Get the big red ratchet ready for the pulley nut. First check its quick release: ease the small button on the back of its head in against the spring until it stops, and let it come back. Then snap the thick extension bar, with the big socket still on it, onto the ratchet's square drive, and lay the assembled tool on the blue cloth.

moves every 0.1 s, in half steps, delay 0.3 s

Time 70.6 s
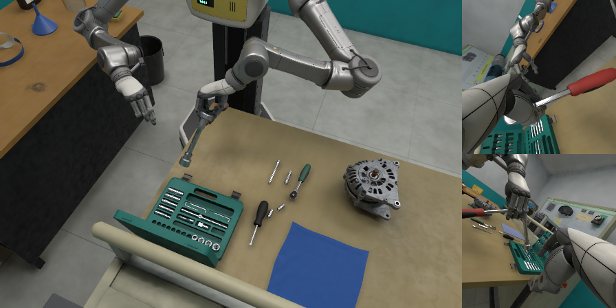C554 R436711440532584456544445429033t513517634i516585635m507547580r489543571e365702554 L486701432491594467597501474000t519449631i525442636m506448632r489442630e597677453

L502494500t504476487
L514494485500496500500t504476487
L529494464498490500500t504476487
L544494442498484500500t504476487
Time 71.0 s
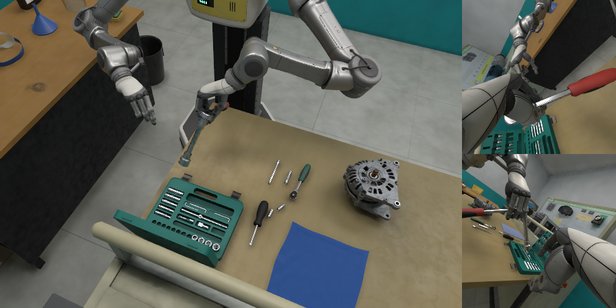C554 R436711440532584456544445429033t513517634i516585635m507547580r489543571e365702554 L485701432491594467597501474000t519449631i525442636m506448632r489442631e597677453

L553496430498482500500t504476487
L556496425496480501500
L556496425496480501500
L557494423496480499500r500503499
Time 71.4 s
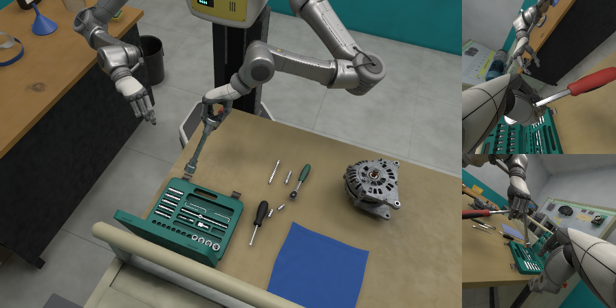C554 R436711440532584456544445429033t513517634i516585635m507547580r489543571e365702554 L491702424493594466598500481000t519449631i525442636m506448632r489442631e600675455

L555494422496478499500
L555494422496478499500t506476487
L556494425496480499500t506476487
L556494425494480499500t506476487
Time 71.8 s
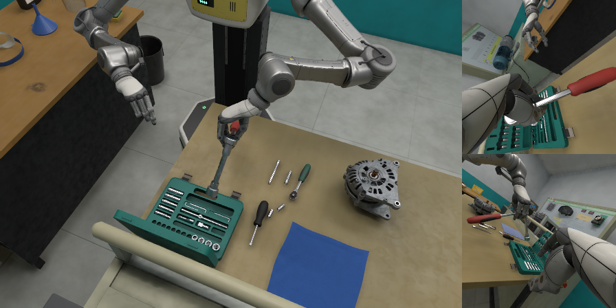C554 R436711440532584456544445429033t513517634i516585635m507547580r489543571e365702554 L504702407499593463600499495000t519449631i525442636m506448632r489442631e607671458

L556494425494480501500t507476487
L554494424494480501500t507476487
L555494422496478499500t507476487
L555492422496478499500t507476487
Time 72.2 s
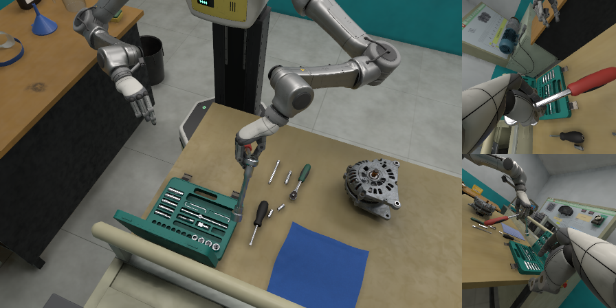C554 R436711440532584456544445429033t513517634i516585635m507547580r489543571e365702554 L516703389505592461599499510000t519449631i525442636m506448632r489442631e609669459

L554492424494480501500t508476487
L554492424494480501500t508476487
L555492422494480499500t508476487
L553492422494480499500t509476487
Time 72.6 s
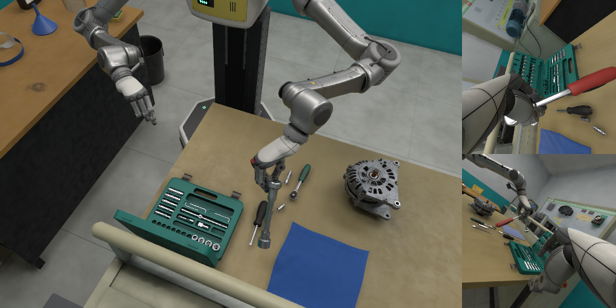C554 R436711440532584456544445429033t513517634i516585635m507547580r489543571e365702554 L529703372512591461597499526000t519449631i525442636m506448632r489442631e608668458

L552492424494480499500t509476487
L552494424494478499500t509476487
L552496424494480499500t509476487
L547514431496486499500t509476487
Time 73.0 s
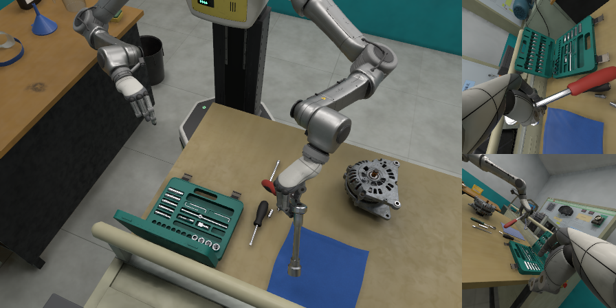C554 R436711440532584456544445429033t513517634i516585635m507547580r489543571e365702554 L542704354518590460592499539000t519449631i525442636m506448632r489442631e604668455

L541532440496490499500t509476487r500503499
L531540456t510476487
L521534472t510476487
L509514488t510476487
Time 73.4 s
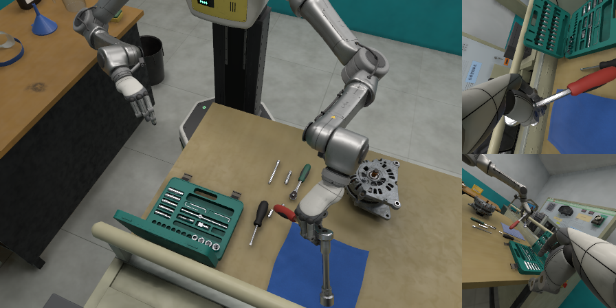C554 R436711440532584456544445429033t513517634i516585635m507547580r489543571e365702554 L554706337523589462586500552000t519449631i525442636m506448632r489442631e596668449

L500498500t510476487
Lt510476487
Lt511476487
Lt511476487
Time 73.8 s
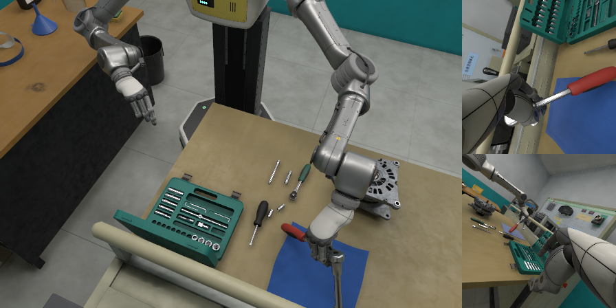C554 R436711440532584456544445429033t513517634i516585635m507547580r489543571e365702554 L560715329525589462584500554000t519449631i525442636m506448632r489443631e589669446

L497492503498500502500t511476487
Lt511476487
L499490506t511476487
Lt511476487
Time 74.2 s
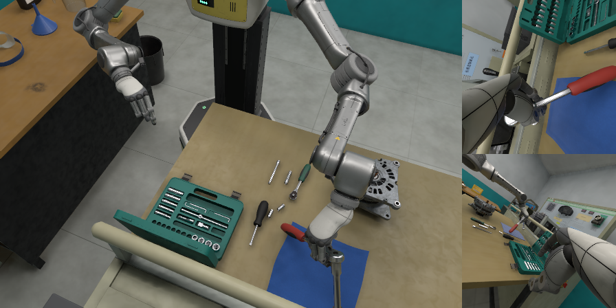C554 R436711440532584456544445429033t513517634i516585635m507547580r489543571e365702554 L559715330525589461585500553000t519449631i525442636m506448632r489443631e589670446

L498496510t512476487
L499506514t512476487
L500514518t512476487
L500516518t512476487
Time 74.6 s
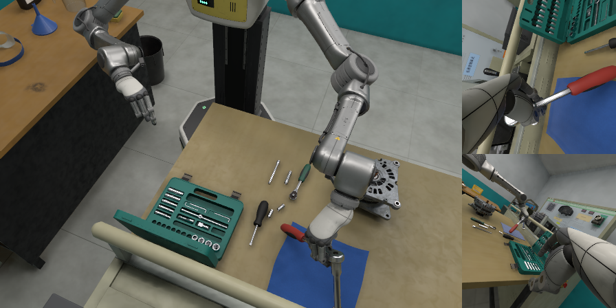C554 R436711440532584456544445429033t513517634i516585635m507547580r489543571e365702554 L559715330524589461585500553000t519449631i525442636m506448632r489443631e589670446

L502518511503498503500t512476487
L502518500505494505500t512476487
L504514493505492505500t512476487
L506508493505492503500t512476487
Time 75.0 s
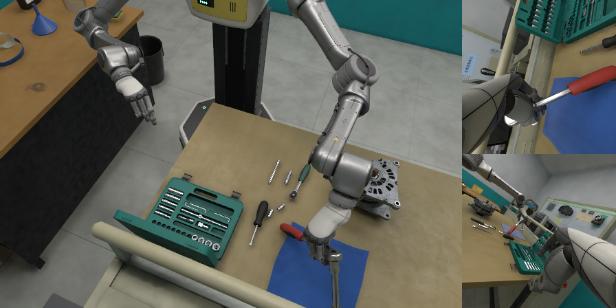C554 R436711440532584456544445429033t513517634i516585635m507547580r489543571e365702554 L560719332525589461585500553000t519449631i525442636m506448632r489443631e591672449

L514502503505488503500t512476487r500504498
L523500516503482505500t512476487
L538508523503474505500t512476487
L545516527506468508500t512476487r500502499
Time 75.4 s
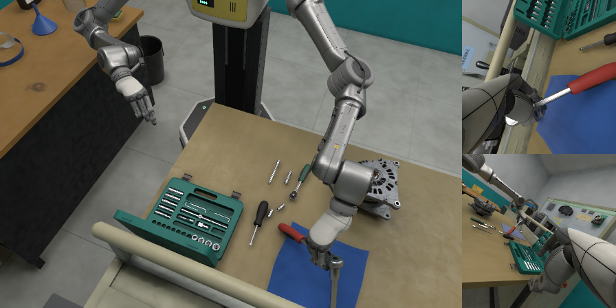C554 R436711440532584456544445429033t513517634i516585635m507547580r489543571e365702554 L561724330524591466582500557000t519449631i525443636m506448632r489442631e587673447

L545524527510468510500t512476487r500501500
L544530524512470511500t512476486i494526486
L540536524511474513500t513476486
L536540523511478515500t513476486r499501500
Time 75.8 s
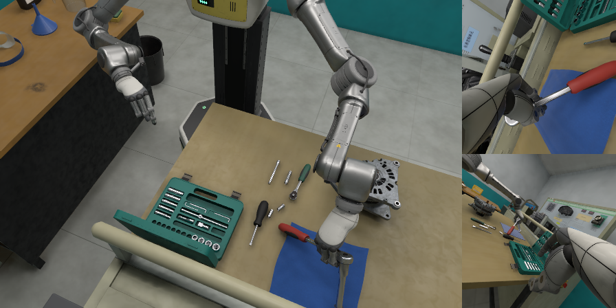C554 R436711440532584456544445429033t513517634i516585635m507547580r489543571e365702554 L568727334525593474570501571000t519448631i525442636m506448632r489444629e592675450

L530542519512482517500t513476486
L523538516511486517500t513476486
L515528514507492514500t513476486r500502500
L509516512506494510500t513476487
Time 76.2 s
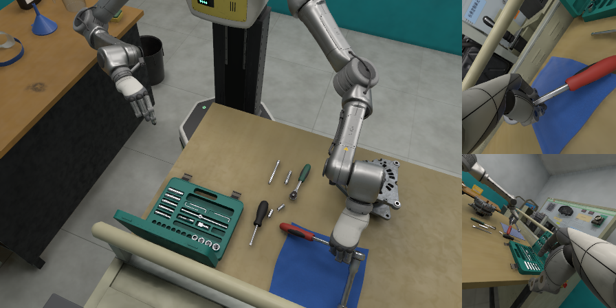C554 R436711440532584456544445429033t513517634i516585635m507547580r489543571e365702554 L578737340517598488554501584000t519448631i526443636m506448632r489445630e594680453

L505504507t513477487r501504499
L501496504t513476487m500503499r501505498
L499494504500500500500t502477487i495521490r500504498
Lt502477487
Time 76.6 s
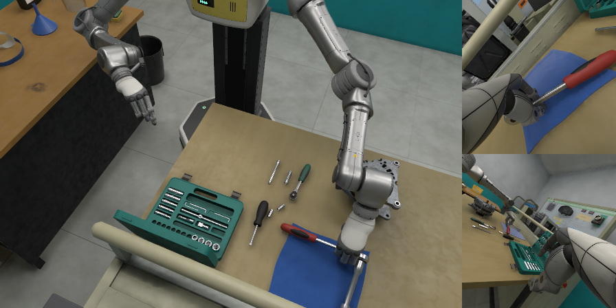C554 R436711440532584456544445429033t513517634i516585635m507547580r489543571e365702554 L581743342509599494548501587000t519448631i526442636m506448632r488444631e593681453

Lt502476487
Lt502476487
Lt502477487
Lt502477487
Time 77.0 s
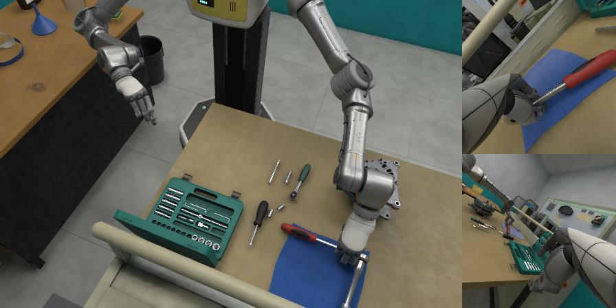C554 R436711440532584456544445429033t513517634i516585635m507547580r489543571e365702554 L581744342508600495548501588000t519448631i525442636m506448632r489444630e593681453

L499490504t502477487
Lt502477487
Lt502477487
Lt502477487
Lt502477487
Lt502477487
L502496502502500500500t502479490i496520491r500502499
L502496502503500505500t500492496i498511495m500498500r500499500
L500494502503500507500t498506502i500501498m501493502r500495501
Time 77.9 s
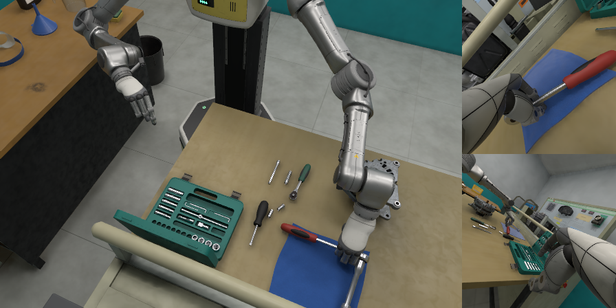C554 R436711440532584456544445429033t513517634i516585635m507547580r489543571e365702554 L581744342508600495548501588000t519448631i525442636m506448632r489444630e593681453

Lt498511503i501498499m501491503r500495501
Lt498513504i500498500r500496500
L499494504
Lt499504501
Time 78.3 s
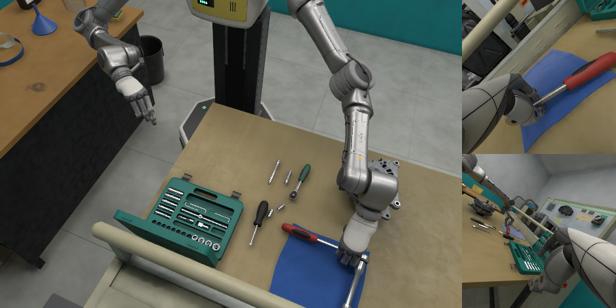C554 R436711440532584456544445429033t513517634i516585635m507547580r489543571e365702554 L581744342505600497548501587000t518454633i524440635m507442634r488438632e592680452

Lm499502499r501503499
Lt501497499m499504498r501503499
Lt501496499
Lt500498498i500496499m500500498r500499499
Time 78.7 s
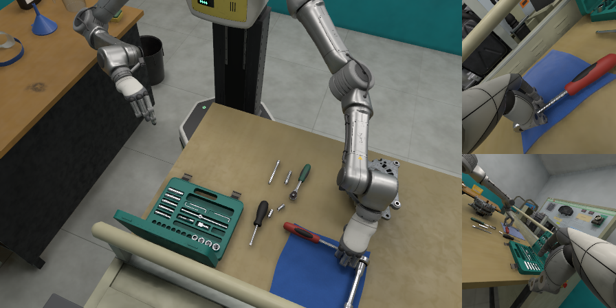C554 R436711440532584456544445429033t513517634i516585635m507547580r489543571e365702554 L581744342505600497548501587012t516465636i525439636m507436637r488436632e591680452

Lt500502498i500493499m500496498r500496498
Lt499506498i500490500m500491498r500494498
L499494504t499510499i500489501m500488499r499488500
Lt499509500i500491501m500490501
Lt499504500i500495500m500495501
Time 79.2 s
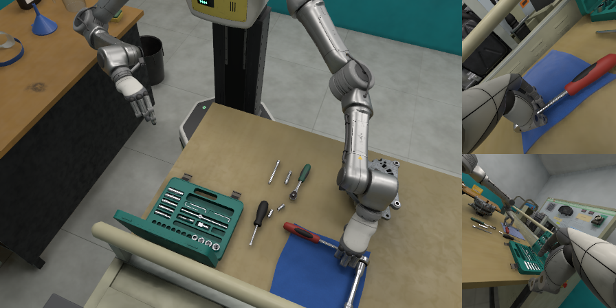C554 R436711440532584456544445429033t513517634i516585635m507547580r489543571e365702554 L581744342505600497548501588015t516466635i525435635m506435635r489435631e592680452

Lm500499501r500498501
hold
Lt500500501
hold
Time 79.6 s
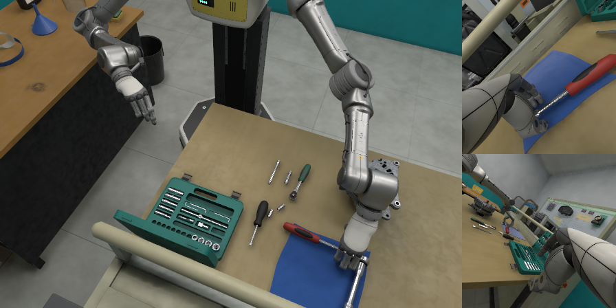C554 R436711440532584456544445429033t513517634i516585635m507547580r489543571e365702554 L581744342505600497548501588036t514476634i525424636m506423635r488424631e592680452

hold
L499494504
L499476504
L499450504
L498424510
L496408519
L493404537
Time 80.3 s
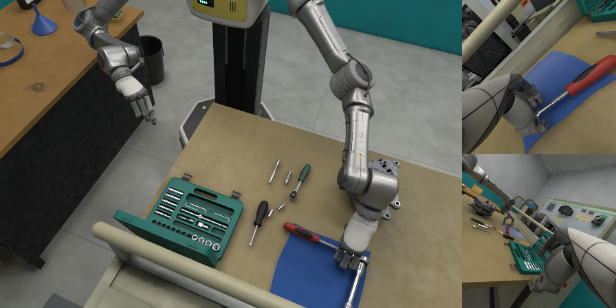C554 R436711440532584456544445429033t513517634i516585635m507547580r489543571e365702554 L581741342505600497548501588036t514476635i525424636m506423635r488423631e594678452

L491408555e568466536
L491414566
L489418565
L489428557
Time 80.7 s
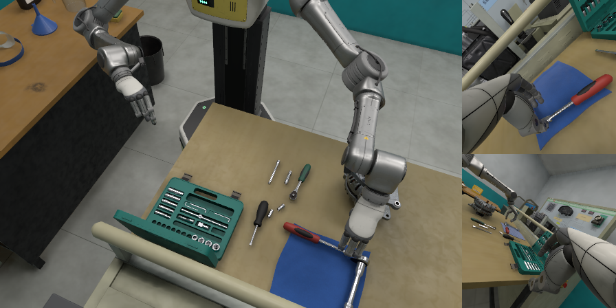C554 R436711440532584456544445429033t513517634i516585635m507547580r489543571e365702554 L580725346506600496548501588036t514476635i525423636m506423635r488423631e603674456

L491442547
L495464530
hold
hold
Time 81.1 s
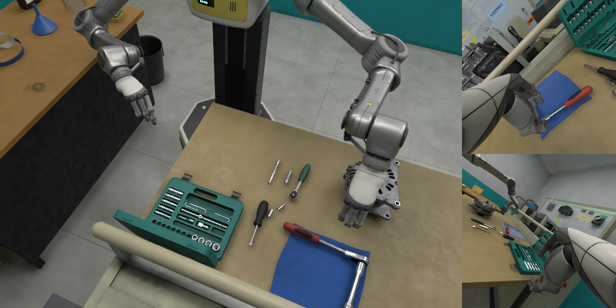C554 R436711440532584456544445429033t513517634i516585635m507547580r489543571e365702554 L578708359506600496548501588036t514476635i525423636m506423635r488423631e616666465

L498498502
hold
hold
hold
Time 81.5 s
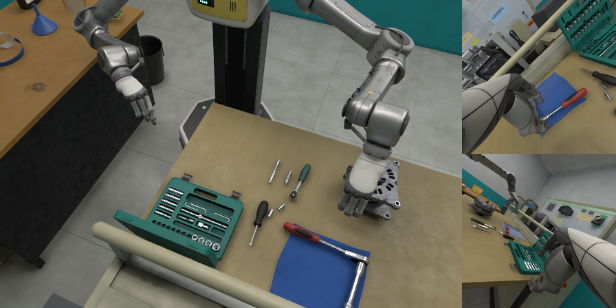C554 R436711440532584456544445429033t513517634i516585635m507547580r489543571e365702554 L578704362505600496548501588036t514476635i525423636m506423635r488423631e619664467

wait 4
L498498502
hold
L499498504
hold
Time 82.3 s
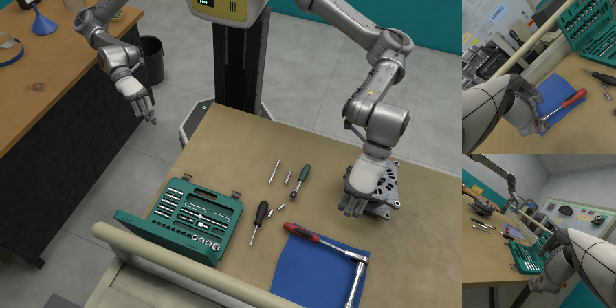C554 R436711440532584456544445429033t513517634i516585635m507547580r489543571e365702554 L577704362505600497548501588036t514476635i525423636m506423635r488423631e619664467

hold
hold
hold
hold
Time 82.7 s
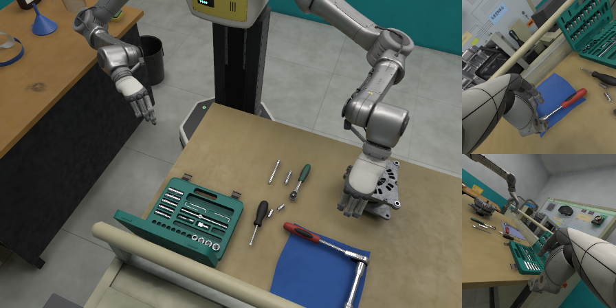C554 R436711440532584456544445429033t513517634i516585635m507547580r489543571e365702554 L577704362505600497548501588036t514476635i525423636m506423635r488423631e619664467

hold
hold
hold
hold
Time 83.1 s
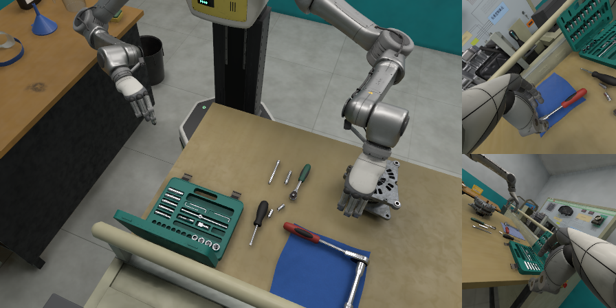C554 R436711440532584456544445429033t513517634i516585635m507547580r489543571e365702554 L577704362505600497548501588036t514476635i525423636m506423635r488423631e619664467

hold
hold
